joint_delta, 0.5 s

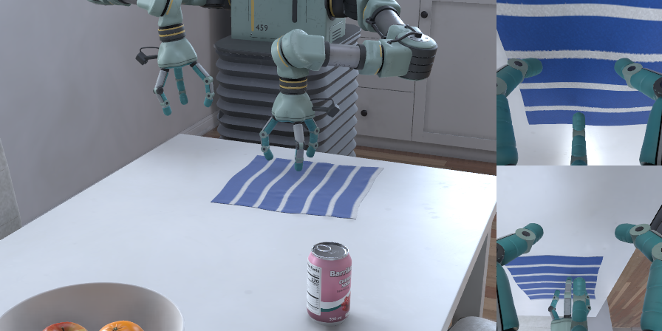R joints 99 26 -95 94 -106 95 64, 511 -60 136, -2 17 -99, -90 42 9, 89, tips 0 -53 147, 45 26 146, -45 26 146. L joints 74 38 -74 97 -143 120 50, 519 208 44, 0 1 -100, 82 57 1, 90, tips 0 52 147, 46 -27 147, -46 -27 146. Torso joints 252. Camera 2134 827 657, -86 -39 -34, -41 91 -1

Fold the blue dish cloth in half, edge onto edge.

R499498500498500500501499t500501500i500500500m500500500 L517502498500508513494499t500500500i500501500m500501500
